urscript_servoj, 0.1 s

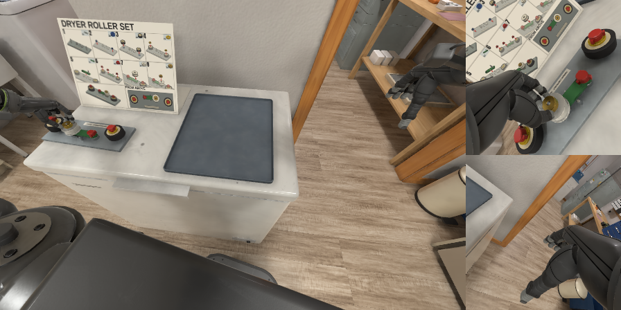R joints 134 57 -114 117 85 -72 60, 498 -211 1093, 0 0 -100, 100 0 0, 81, tips 13 -10 103, 18 89 104, 3 89 105, -11 90 102, -24 88 86. L joints 65 101 -78 65 130 -56 -57, 359 688 917, 1 1 -100, -99 15 0, 14, tips 12 -27 104, 20 -58 106, 4 -49 104, -9 -36 47, -18 -35 43. Torso joints 659. Base. Camera 123 25 1320, 56 18 -81, 30 -95 0
servoj([2.3426, 0.9873, -1.9868, 2.0408, 1.4908, -1.2632, 1.0512]) # right
rq_move(0) # right
set_thumb([0.013, -0.010, 0.103]) # right
set_index([0.018, 0.089, 0.104]) # right
set_middle([0.003, 0.089, 0.105]) # right
set_ring([-0.011, 0.090, 0.102]) # right
set_little([-0.024, 0.088, 0.086]) # right
servoj([1.1395, 1.7567, -1.3591, 1.1284, 2.2653, -0.9804, -0.9922]) # left
rq_move(212) # left
set_thumb([0.012, -0.027, 0.104]) # left
set_index([0.020, -0.058, 0.106]) # left
set_middle([0.004, -0.049, 0.104]) # left
set_ring([-0.009, -0.036, 0.047]) # left
set_little([-0.018, -0.035, 0.043]) # left
set_torso([0.659])
set_base([0.000, 0.000, 0.0000])

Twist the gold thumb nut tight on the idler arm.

servoj([2.3420, 0.9890, -1.9873, 2.0400, 1.4906, -1.2622, 1.0493]) # right
servoj([1.0871, 1.8207, -1.3513, 1.2689, 2.1837, -0.8382, -0.7363]) # left
rq_move(207) # left
set_index([0.020, -0.059, 0.106]) # left
set_middle([0.004, -0.051, 0.104]) # left
set_base([0.000, 0.000, 0.0001])
